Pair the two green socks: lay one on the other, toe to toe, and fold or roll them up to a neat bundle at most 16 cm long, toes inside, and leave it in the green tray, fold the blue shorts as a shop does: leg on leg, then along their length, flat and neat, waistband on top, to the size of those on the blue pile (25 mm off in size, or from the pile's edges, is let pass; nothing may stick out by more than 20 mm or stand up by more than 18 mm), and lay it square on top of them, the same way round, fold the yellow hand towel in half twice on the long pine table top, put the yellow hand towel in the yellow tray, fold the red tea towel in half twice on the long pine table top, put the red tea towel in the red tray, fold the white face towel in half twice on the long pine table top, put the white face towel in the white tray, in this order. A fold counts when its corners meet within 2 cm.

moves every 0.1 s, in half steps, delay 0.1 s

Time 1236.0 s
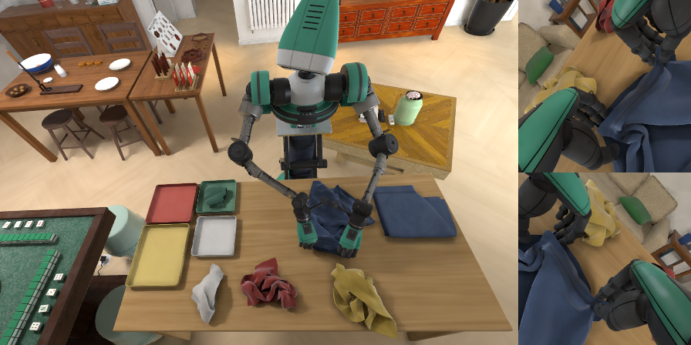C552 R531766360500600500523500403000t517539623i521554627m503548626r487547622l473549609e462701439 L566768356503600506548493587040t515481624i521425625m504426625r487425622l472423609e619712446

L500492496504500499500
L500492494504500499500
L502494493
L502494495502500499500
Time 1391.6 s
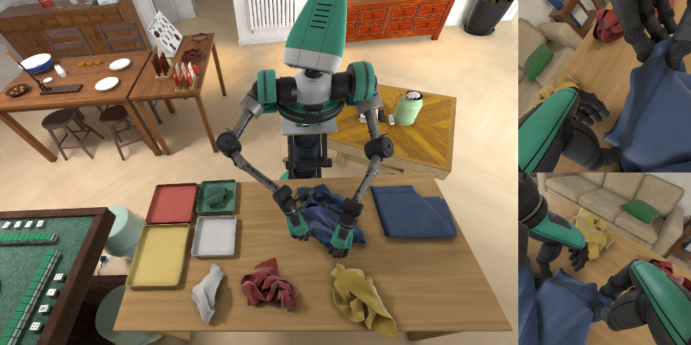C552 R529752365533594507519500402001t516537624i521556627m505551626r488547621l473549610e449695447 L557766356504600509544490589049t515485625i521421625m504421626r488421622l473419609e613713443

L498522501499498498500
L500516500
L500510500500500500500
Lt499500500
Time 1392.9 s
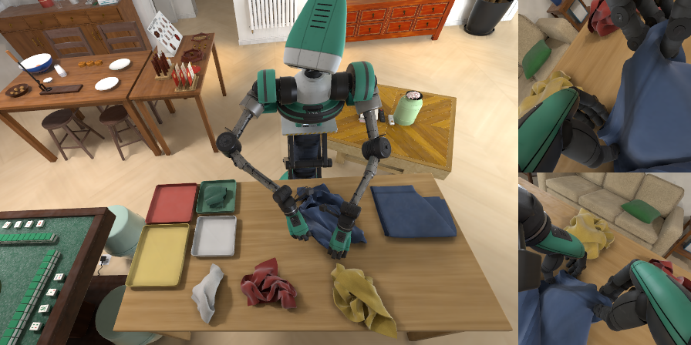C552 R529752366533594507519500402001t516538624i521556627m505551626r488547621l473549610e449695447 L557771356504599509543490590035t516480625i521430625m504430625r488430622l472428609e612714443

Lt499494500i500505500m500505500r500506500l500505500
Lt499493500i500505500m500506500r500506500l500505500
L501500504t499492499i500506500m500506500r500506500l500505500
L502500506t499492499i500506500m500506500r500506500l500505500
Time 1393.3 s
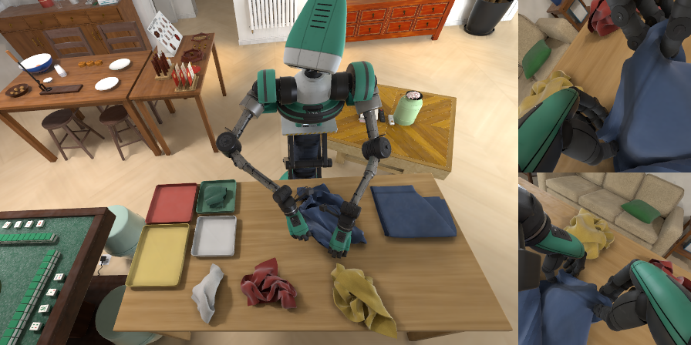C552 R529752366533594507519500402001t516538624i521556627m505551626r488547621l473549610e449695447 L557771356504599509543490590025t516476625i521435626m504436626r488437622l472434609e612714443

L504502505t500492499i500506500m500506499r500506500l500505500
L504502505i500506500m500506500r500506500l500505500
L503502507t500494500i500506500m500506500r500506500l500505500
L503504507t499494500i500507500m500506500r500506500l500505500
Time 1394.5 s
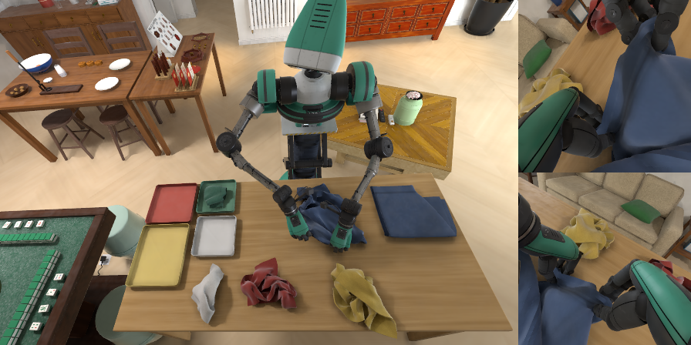C552 R529752366533594507519500402001t516538624i521556627m505551626r488547621l473549610e449695447 L558771359504600509543490590000t516463625i524447626m503449626r487453621l473451609e615715445

Li495520491
Lt504469485
hold
Li497521490
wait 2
Li496521491
hold
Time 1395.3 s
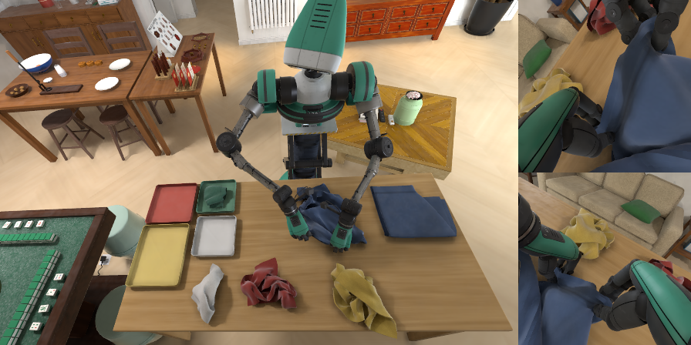C552 R529752366533594507519500402001t516538624i521556627m505551626r488547621l473549610e449695447 L558771359504600509543490590000t515462624i523447626m504449626r487453621l473451609e615715446

L503502503
R500498500499500503500 L506498504498500501500t503468485m501511494
R502496499496498506500 L506492504496500501500
R503496501495498508500 L508484504494500502500
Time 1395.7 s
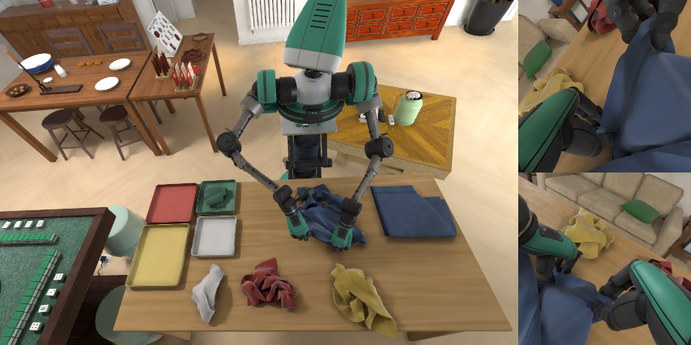C552 R529752365532595506519500402001t516538624i521556627m505551626r488547621l473549610e449695447 L559771359504600508543491590000t516462624i523448626m506449626r487453621l473451609e616715446

R501496504493498511500 L510476505494500502500t503468485m498512494e528496507
R501496504493500511500 L510470505493500505500
R503496501493500511500 L510468505493500505500
R503496501494498513500 L508470505493500503500i496521490
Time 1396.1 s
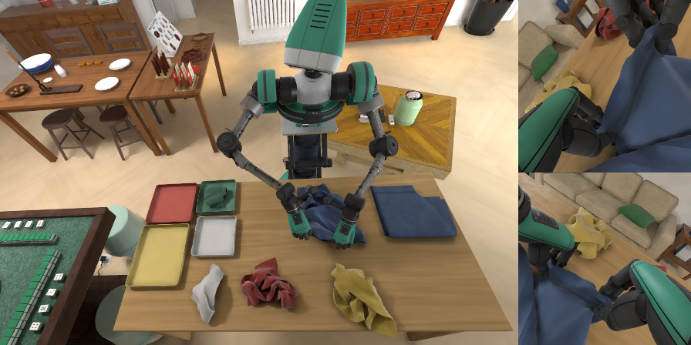C552 R529751365525597502520497402001t516538624i521556627m505551626r488547621l473549610e450695447 L560765360501600503543496590000t516462624i523447626m504450626r487453621l473451609e621715447

R503496501494498513500e505490492 L508470505493500503500
R503496501494500513500 L508468505493500503500i496522490
R503496501492500514500 L507468506495498504500t504468485
R501494502492500514500 L509468507495498504500
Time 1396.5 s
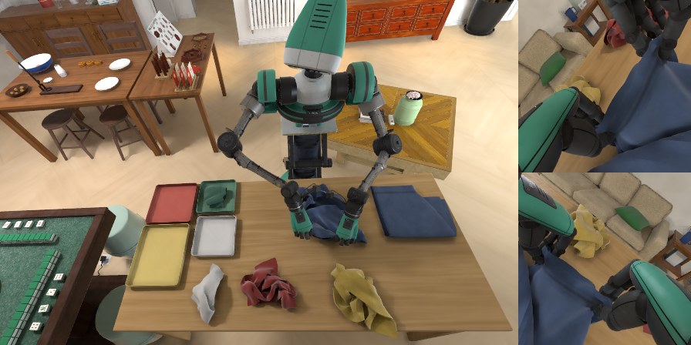C552 R529751365515599497521494402001t516538624i521556627m505552626r488547621l473549610e451693445 L562759361499600498543502590000t515461624i522446627m503450626r487453621l473451609e626716450

R501494502494500513500 L509468507494496502500
R501496502496500512500 L507470506494496502500
R501498502495498510500 L504474505494496502500
R501498502496498508500 L504480505496496501500
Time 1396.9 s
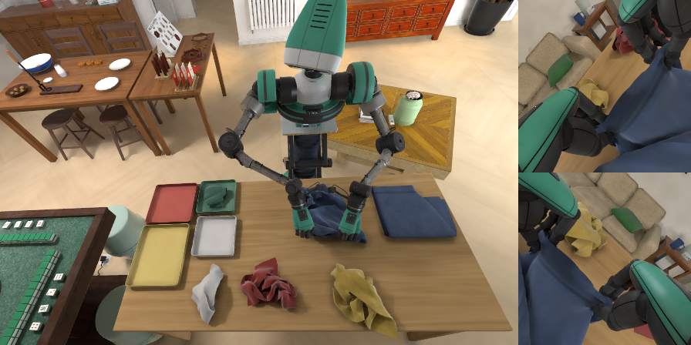C552 R529750366506600493522492403001t516538624i521556627m505552626r488547621l473549610e452693444 L564753362497600494541507591000t515461624i522447627m503450626r487453621l473451609e629715451

R500498500498500505500 L503486503
R500500500500500504500 L503490501498498501500
R501500502499500503500
hold
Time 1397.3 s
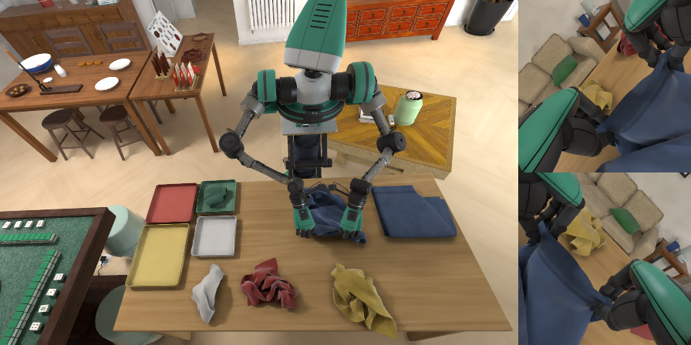C552 R529750365502600492523492403001t516538624i521556627m505552626r488547621l473549610e453692443 L564750363497600492539509592000t515461624i522447627m503450626r487453621l473451609e631715452

hold
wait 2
L500496500
R500494500 L501492502
R498486501498500501500 L500484504498500501500
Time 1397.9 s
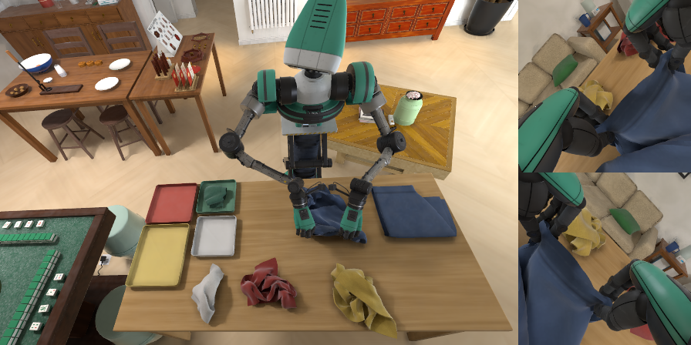C552 R529750366502600491523491403001t516538624i521556627m505552626r488547621l473549610e453692444 L564750363497600492539509592000t515461624i522447627m503450626r487453621l473451609e631715452

R499470503496500501500 L500470506496500500500
R500458504494498502500 L501458508493498498500
R501446508492498501500 L501446508491498499500
R501438508490498502500e484474502 L502438510490498497500
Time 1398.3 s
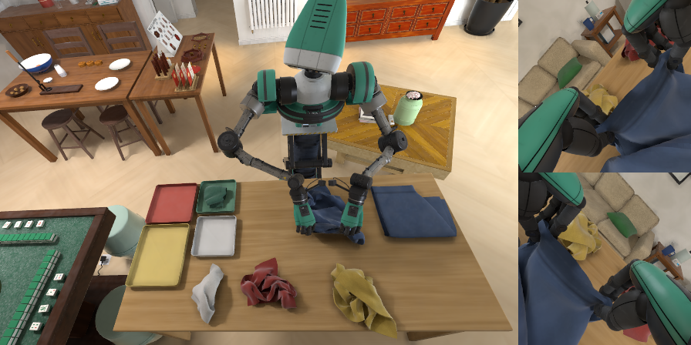C552 R529743366501599488524488404001t516538624i521556627m505552626r488547621l473549610e452691444 L564743364497599488538512592000t515461624i522447627m503450626r487453621l473451609e632715452

R501434508488498502500 L500432513489498498500
R501434508488496502500 L500432513489500498500
R499434509490496502500 L500434513489500498500
R499432509490498502500m500490495 L500434513489498498500
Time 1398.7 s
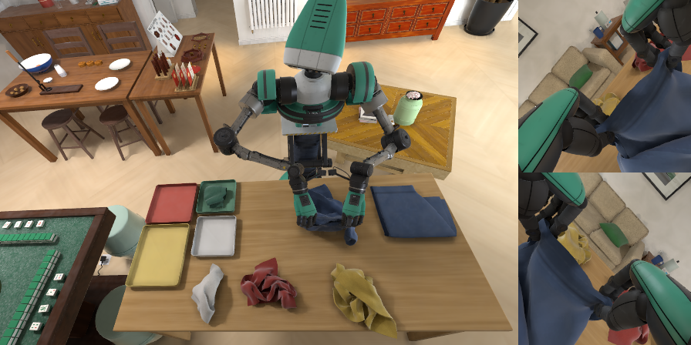C552 R529729367500598479526480405001t516538624i521556627m505552626r488547621l473549610e449686444 L565729366499598479538519591000t515461624i522447627m503450626r487453621l473451609e635712452

R499432509490498502500 L500434513489498498500
R500432511488498502500e490474502 L500432513489498500500e509480490
R500434511488498502500e490472502 L501432515489500500500
R500434511489498500500i498478491e491476503 L503432514489500500500
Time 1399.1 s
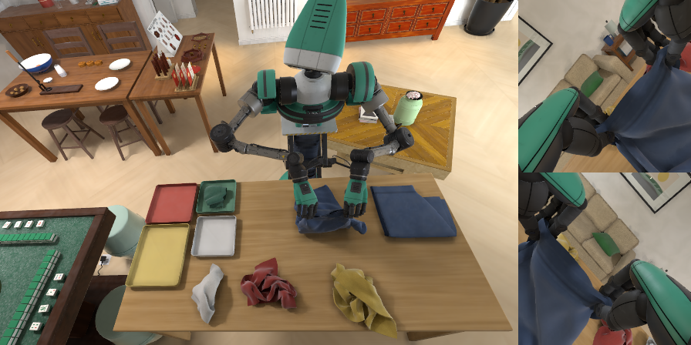C552 R529715369499596471528473408000t516539624i521557627m504551626r488547621l473549610e446681445 L565715368500596471536527589000t515461624i522447627m503450626r487453621l473451609e636709451

R500434511489498500500e491480503 L503434514489500500500
R500436511487498500500e493480503 L502434512487498500500
R502444510490498502500e494482502 L500444511490498502500
R501452508492498501500e496484501 L501452508492500501500
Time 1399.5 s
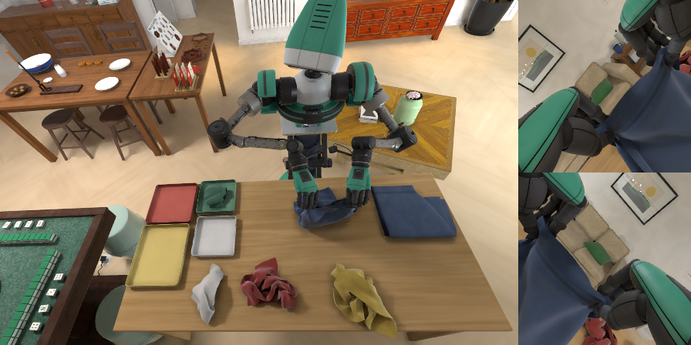C552 R529701371499593463529465411000t518539624i525556627m504549625r488547621l473549610e444677446 L565701370500593463536535587000t515461624i522446627m503450626r487453621l473451609e638706449

R500468506494498500500 L500468506494500500500
R499482503496500500500 L501480504496500501500
R500490500
hold
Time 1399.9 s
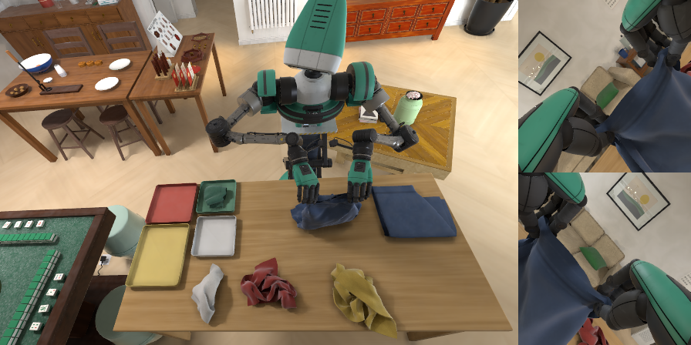C552 R529695372499591459529461413000t518539624i525556627m504549625r488547621l473549610e443675446 L565695371499591459535538585000t515461624i522446627m503450626r487453621l473451609e638704448

hold
R501498502
hold
hold
hold
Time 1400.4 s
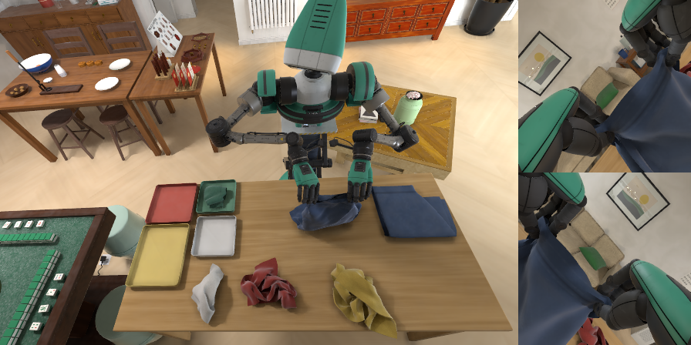C552 R529695372499591459529461413000t518539624i525556627m504549625r488547621l473549610e443674446 L565695371499591459535538585000t515461624i522446627m503450626r487453621l473451609e638704448

hold
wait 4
R501494502 L499492503
R500486504498500501500 L500484504497500499500
R501474508496500500500 L501472508496500500500
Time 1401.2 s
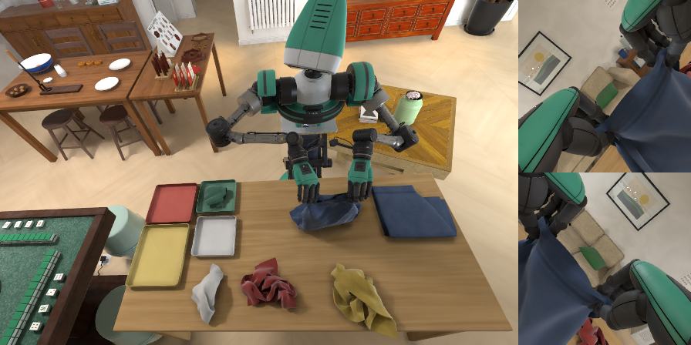C552 R529694372499591459529461413000t518539624i525556627m504549625r488547621l473549610e443674446 L565694372499591459535538585000t515461624i522446627m503450626r487453621l473451609e638704448

R500464511494500500500 L500462511494500500500
R499452513492500501500 L499450513492500501500
R500444517492500501500 L499442515489500500500
R500442517489500500500 L500438517489500500500
